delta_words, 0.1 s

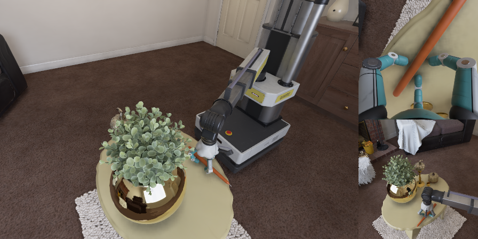R 141 695 538, 0 100 0, -76 0 -65, 46, tips 0 -31 133, 27 15 133, -27 15 133. Camera 1198, 3 64 77, 100 -5 0

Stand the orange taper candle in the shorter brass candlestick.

R right 0 close 4t500502500i497498500m503498500
